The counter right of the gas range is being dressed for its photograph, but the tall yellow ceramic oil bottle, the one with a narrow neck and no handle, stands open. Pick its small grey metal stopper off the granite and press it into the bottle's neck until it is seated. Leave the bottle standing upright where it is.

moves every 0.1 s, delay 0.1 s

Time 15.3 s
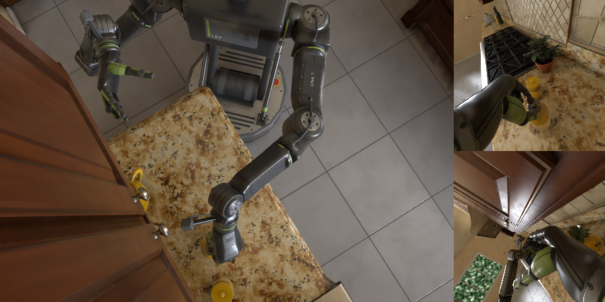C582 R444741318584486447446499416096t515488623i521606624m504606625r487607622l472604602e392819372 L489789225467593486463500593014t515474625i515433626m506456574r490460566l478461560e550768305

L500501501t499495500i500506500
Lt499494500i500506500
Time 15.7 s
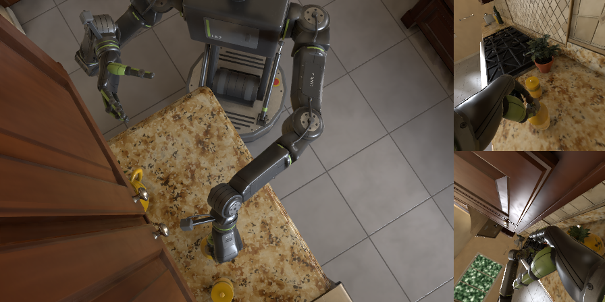C582 R444741318584486447446499416096t515488623i521606624m504606625r487607622l472604602e392819372 L489790225467593487463500593004t515467625i516440626m506456574r490460566l478461560e549769305

L501503501t501495498i501505498
L501504501t501490497i501508497m500500498r500499498l501500498
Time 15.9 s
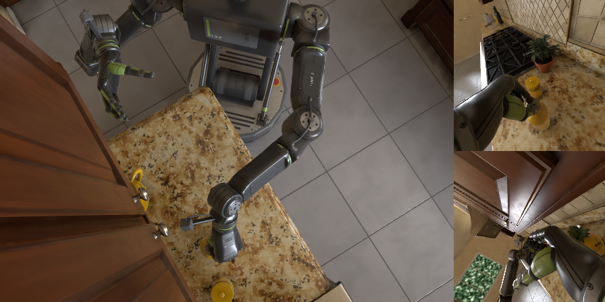C582 R444741318584486447446499416096t515488623i521606624m504606625r487607622l472604602e392819372 L489790225467593486463500593002t515466625i516442626m506456574r490460566l478461560e549769305

L501505501t501484495i502512495m500500497r500500497
L501506500i502513495m500500497l501500497
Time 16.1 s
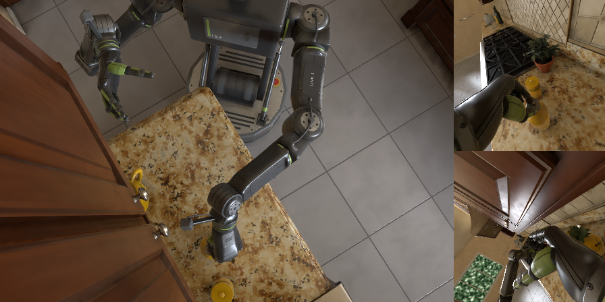C582 R445741318584486447446499416096t515488623i521606624m504606625r487607622l472604602e392819372 L489790225466593486463500593002t515466625i516443626m506456574r490460566l479461559e549769305

L502507500i502514495m500500497r500500497l501500497
L501508500m500500497r500500497
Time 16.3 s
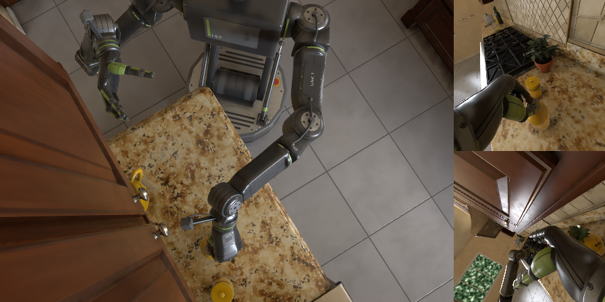C582 R445741318584486447446499416096t515488623i521606624m504606625r487607622l472604602e392819372 L489790225466593486463501593001t515465625i516443626m506456571r491460564l479461558e550769305

L501509500m500500497r500500497l500500498
L501510500m500500497r499500497l500500498
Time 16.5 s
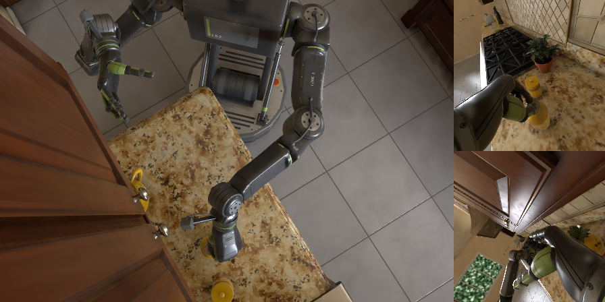C582 R445741318584486447446499416096t515488623i521606624m504606625r487607622l472604602e392819372 L489790225466593486463501593001t515465625i516443626m506456570r491460562l480461556e550769305

L501500500
Lm500500497r500499497l500499498
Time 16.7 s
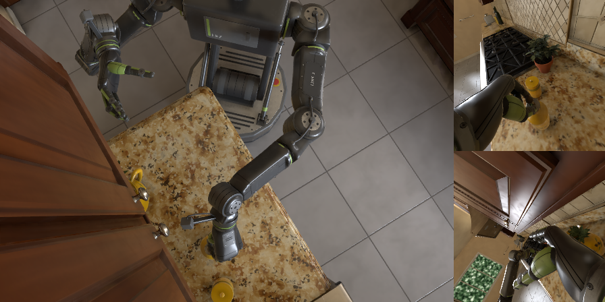C582 R445741318584486447446499416096t515488623i521606624m504606625r487607622l472604602e392819372 L489790225466593486463501593001t515465625i516443626m506456568r490460560l479461555e550770305

L501500500
hold
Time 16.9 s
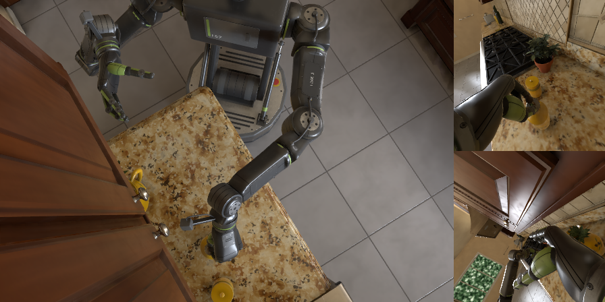C582 R444741318584486447446499416096t515488623i521606624m504606625r487607622l472604602e392819372 L489790225467593487463500593001t515465624i516443626m506456567r490460559l479461553e549769305

Lm500500497r499499499l500499499
hold
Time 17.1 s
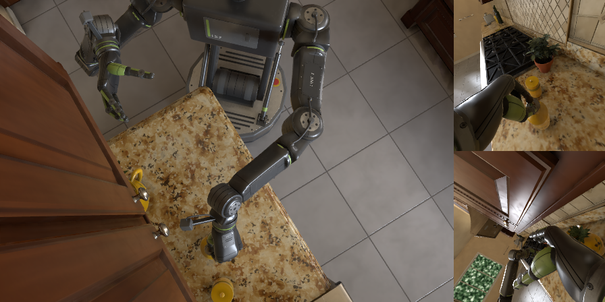C582 R444741318584486447446499416096t515488623i521606624m504606625r487607622l472604602e392819372 L489790225467593487463500593001t515465624i516443626m506456565r491459558l479460553e549769305

hold
L501499500m500499499r500499499l500499499
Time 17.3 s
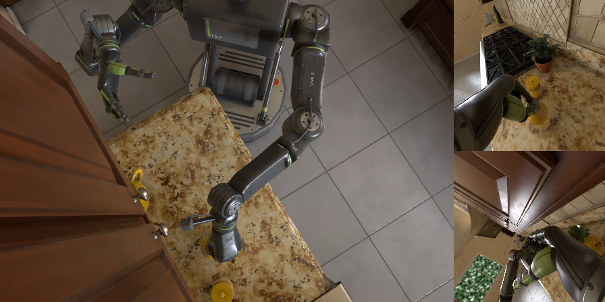C582 R445741318584486447446499416096t515488623i521606624m504606625r487607622l472604602e392819372 L489790225467593487463500593001t515465624i516443626m507456563r490459557l478459552e549769305

hold
L501498501
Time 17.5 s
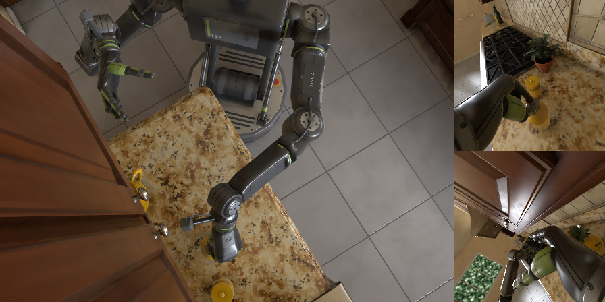C582 R444741318584486447446499416096t515488623i521606624m504606625r487607622l472604602e392819372 L489790225467593487463500593001t515465624i516443626m507455563r490458557l478459552e549769305

hold
L502498501
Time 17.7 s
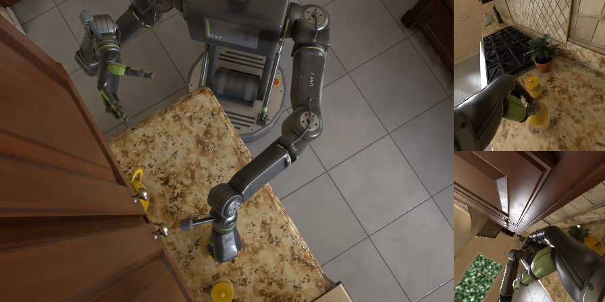C582 R444741318584486447446499416096t515488623i521606624m504606625r487607622l472604602e392819372 L489790225467593487463500593001t515465624i516443626m507455562r490458556l478458551e549769305

hold
hold
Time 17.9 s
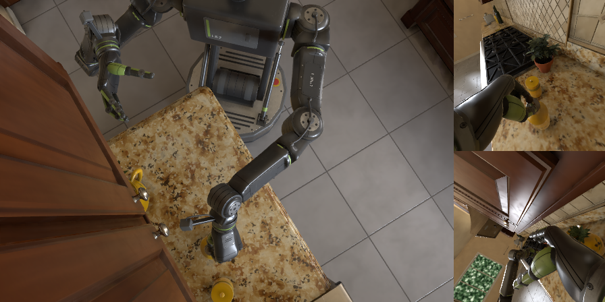C582 R444741318584486447446499416096t515488623i521606624m504606625r487607622l472604602e392819372 L489790225467593487463500593001t515465624i516443626m507455562r490458556l478458551e549769305

Lt501489497i502510497r500499500
L502499501t500496499i500504499
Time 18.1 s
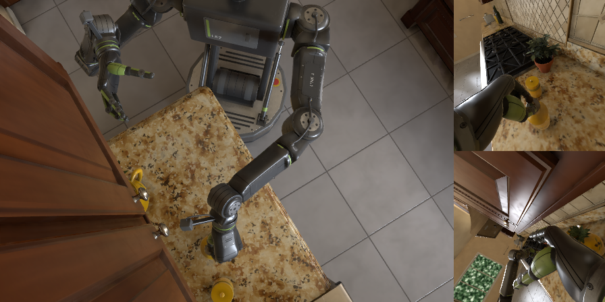C582 R444741318584486447446499416096t515488623i521606624m504606625r487607622l472604602e392819372 L489790225467593487463500593001t515465624i516443626m507455562r490458556l478458551e549769305

L502498501t500501500i500499500r500501500
L502496501t500503500i500497500r500501500
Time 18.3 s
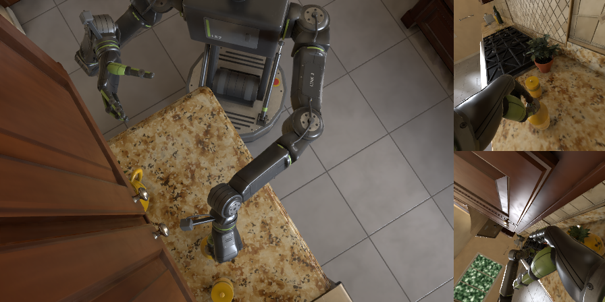C582 R444741318584486447446499416096t515488623i521606624m504606625r487607622l472604602e392819372 L489790225467593486463500593002t515465625i516442626m507455562r490457556l478458551e549769305

L505492502t500505500i499495500
L508490504t500516499i499484499m500501505r500500503l501502502
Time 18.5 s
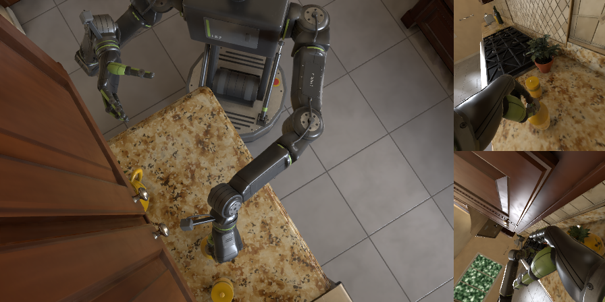C582 R444741318584486447446499416096t515488623i521606624m504606625r487607622l472604602e392819372 L489790225467593486463500593004t515467625i516441626m507455562r490458556l478458551e549769305

L512489506t500520499i499480499m500501504r500501504l501503503
L515488508t500515500m500501507r500501507l500501504
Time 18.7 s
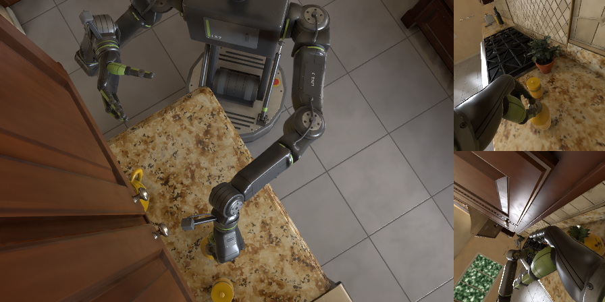C582 R444741318584486447446499416096t515488623i521606624m504606625r487607622l472604602e392819372 L490788225467593486463500593012t515472625i515436626m507455563r490458557l478459551e551768305

L518487513t500507500i500492500m500500506l500501503
L519487518m500500506r500500504
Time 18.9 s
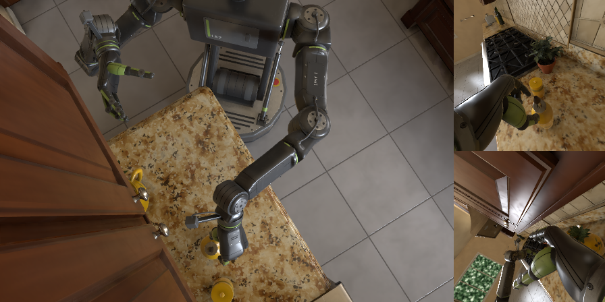C582 R444741318584486447446499416096t515488623i521606624m504606625r487607622l472604602e392819372 L493785227467593486463500593032t515486624i515422625m507456567r490459561l479461554e554767305

L518487524m500500504l500500502
L517487529r500500502l500500502
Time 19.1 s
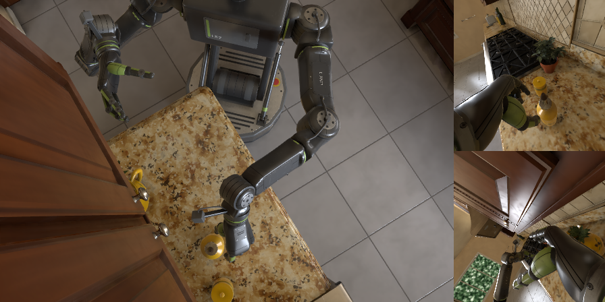C582 R445741318584486447446499416096t515488623i521606624m504606625r487607622l472604602e392819372 L497783230467593486463501593034t515487624i515420625m507456572r490459564l478461556e560766305

L518487535
L518487538l501500502
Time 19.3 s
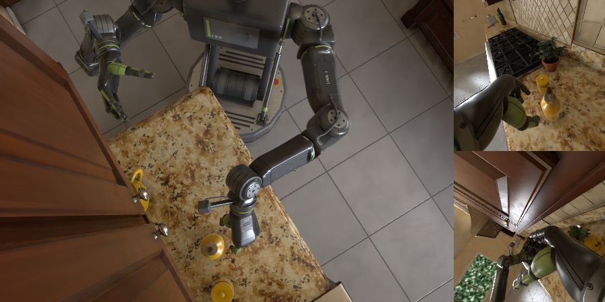C582 R445741318584486447446499416096t515488623i521606624m504606625r487607622l472604602e392819372 L501780236467593486463501593035t515487624i515420625m507456574r490459565l478461557e567766305

L517487538
L516488536
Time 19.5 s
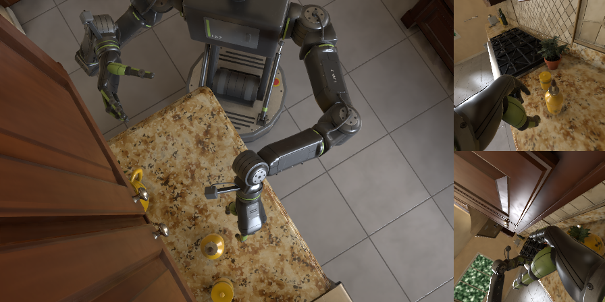C582 R445741318584486447446499416096t515488623i521606624m504606625r487607622l472604602e392819372 L505778244467593486463501593034t515487624i515420625m507456574r490459566l478461558e574765307

L514489530l500500501
L511491524
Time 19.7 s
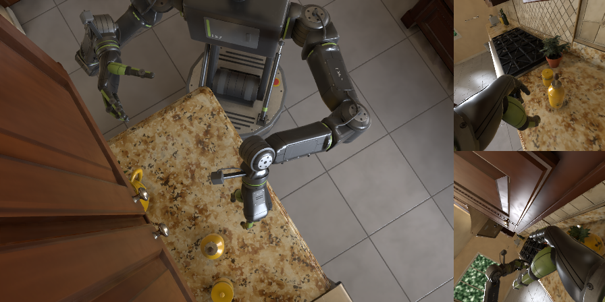C582 R445741318584486447446499416096t515488623i521606624m504606625r487607622l472604602e392819372 L508775252467593486463501593034t515487624i515420625m507456574r490459566l479461559e579764308

L507494516
L504496510501500501500
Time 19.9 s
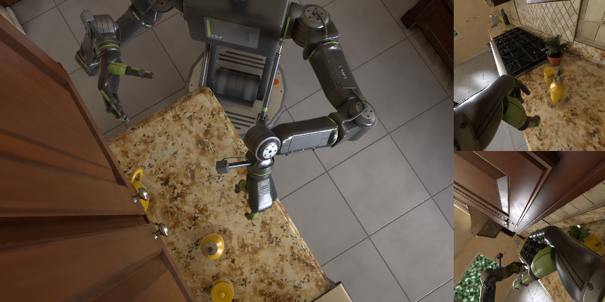C582 R445741318584486447446499416096t515488623i521606624m504606625r487607622l472604602e392819372 L511774257467593486463501593035t515487624i515420625m507456574r490460566l479461559e582763309

L502498505
hold
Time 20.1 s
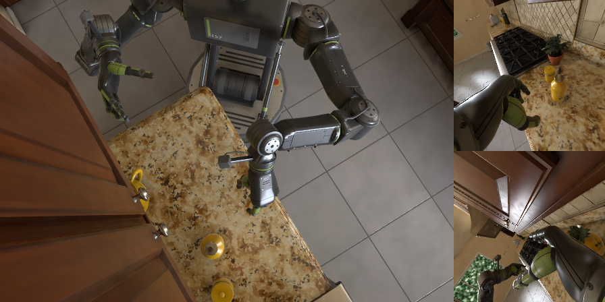C582 R445741318584486447446499416096t515488623i521606624m504606625r487607622l472604602e392819372 L511773260466593486463500593035t515487624i515420625m507456574r490460566l479461559e583763310

hold
hold
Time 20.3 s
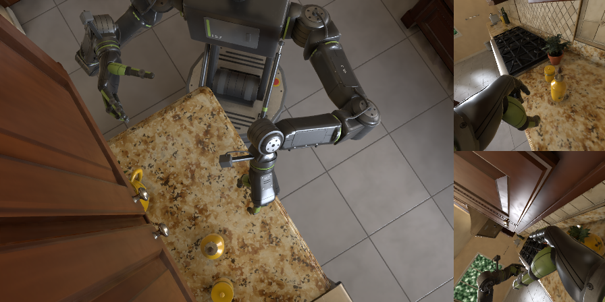C582 R445741318584486447446499416096t515488623i521606624m504606625r487607622l472604602e392819372 L512773260466593486463500593035t515487624i515420625m507456574r490460566l479461559e584763310

hold
hold
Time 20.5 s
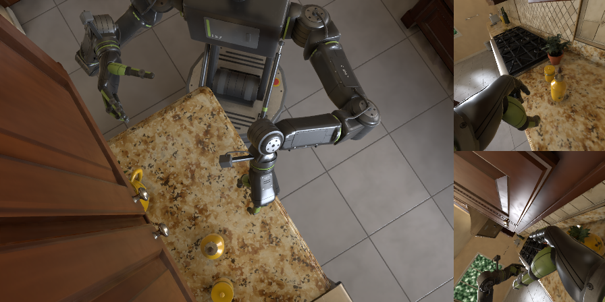C582 R445741318584486447446499416096t515488623i521606624m504606625r487607622l472604602e392819372 L512773260466593486463500593035t515487624i515420625m507456574r490460566l479461559e584763310

L500499501
hold
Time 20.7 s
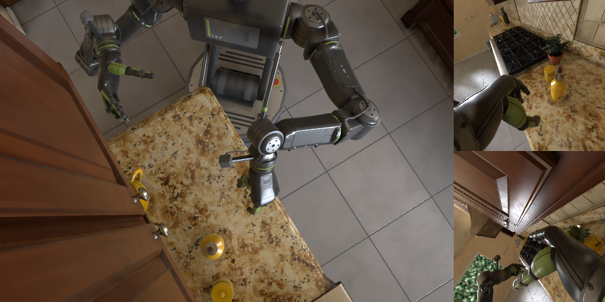C582 R445741318584486447446499416096t515488623i521606624m504606625r487607622l472604602e392819372 L511773260466593487463500593035t515487624i515420625m507456574r490460566l479461559e584763310

hold
hold
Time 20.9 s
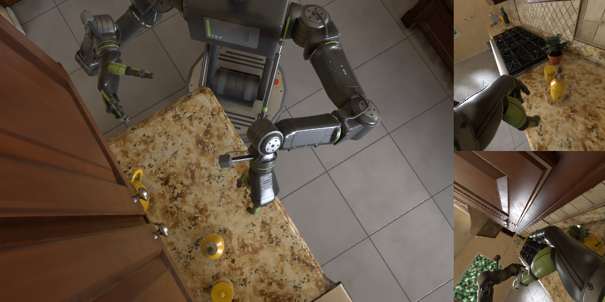C582 R445741318584486447446499416096t515488623i521606624m504606625r487607622l472604602e392819372 L511773260466593487463500593035t515487624i515420625m507456574r490460566l479461559e583763310

done
